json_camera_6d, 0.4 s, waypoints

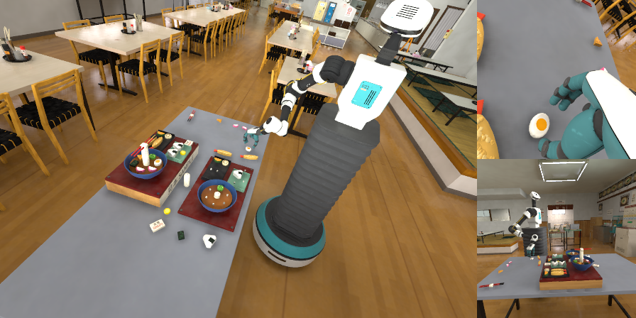R 72 -95 1372, -17 75 64, -73 -53 43, 48, tips 15 16 124, 24 78 125, 6 79 125, -10 41 66, -22 39 60. Base. Camera 1602, 17 -75 -64
{"arm": {"position": [0.072, -0.095, 1.372], "rotation": [-0.663, 0.389, -0.640, -0.729, -0.532, 0.431], "gripper": 0.048, "thumb": [0.015, 0.016, 0.124], "index": [0.024, 0.078, 0.125], "middle": [0.006, 0.079, 0.125], "ring": [-0.010, 0.041, 0.066], "little": [-0.022, 0.039, 0.060]}, "base": [0.000, 0.000, 0.000]}

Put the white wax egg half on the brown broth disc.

{"arm": {"position": [0.065, -0.068, 1.393], "rotation": [-0.658, 0.395, -0.641, -0.734, -0.526, 0.428], "gripper": 0.048, "thumb": [0.015, 0.016, 0.124], "index": [0.024, 0.078, 0.125], "middle": [0.006, 0.079, 0.125], "ring": [-0.010, 0.041, 0.066], "little": [-0.021, 0.039, 0.059]}, "base": [0.000, 0.000, 0.000]}
